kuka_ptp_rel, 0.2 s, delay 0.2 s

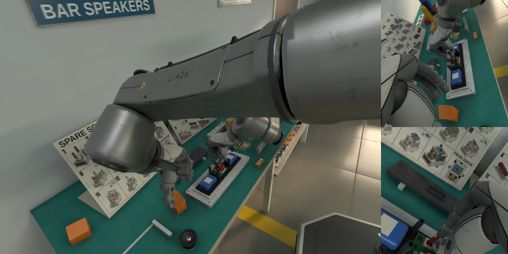R joints 78 1 -96 81 38 -86 119, 604 196 63, 7 -1 -100, 98 -20 7, 0, tips 17 41 135, 18 59 136, 7 47 76, -11 44 67. L joints 84 89 -96 88 144 -63 -81, 566 486 218, 0 0 -100, -21 98 0, 66, tips 12 -10 134, 26 -92 135, 7 -92 135, -11 -44 71. Torso joints 705. Base. Camera 347 744 565, 48 -73 -49, -86 -49 -11

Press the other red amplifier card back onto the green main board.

R: PTP_REL {A1 1.10, A2 0.50, A3 0.25, A4 1.05, A5 1.00, A6 -0.41, A7 0.21}
R: GRIP(0.4)
R: SET_thumb({thumb_x 0.0, thumb_y -1.1, thumb_z 0.1})
R: SET_index({index_x -0.3, index_y 1.7, index_z -0.2})
R: SET_middle({middle_x 0.0, middle_y 0.0, middle_z 1.6})
R: SET_ring({ring_x 0.0, ring_y 0.0, ring_z 1.7})
L: GRIP(66.4)
